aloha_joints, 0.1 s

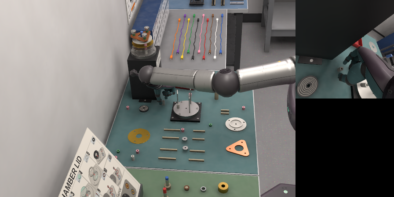R joints -21 92 -76 41 44 83 98, 684 -98 33, 0 0 -100, -37 -93 0, 18, tips 15 24 124, 15 69 125, 7 44 74, -10 40 66, -21 39 60. Torso joints 754. Base. Camera 308 1378 1180, 23 -77 -60, -97 -23 -8
[-0.374, 1.610, -1.332, 0.724, 0.762, 1.443, 1.714, 0.18, 0.015, 0.024, 0.124, 0.015, 0.069, 0.125, 0.007, 0.044, 0.074, -0.010, 0.040, 0.066, -0.021, 0.039, 0.060, 0.754, 0.000, 0.000, 0.000]

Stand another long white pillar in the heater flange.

[-0.364, 1.629, -1.323, 0.705, 0.763, 1.433, 1.732, 0.18, 0.015, 0.024, 0.124, 0.015, 0.069, 0.125, 0.007, 0.044, 0.074, -0.010, 0.040, 0.065, -0.021, 0.039, 0.059, 0.754, 0.000, 0.000, 0.000]
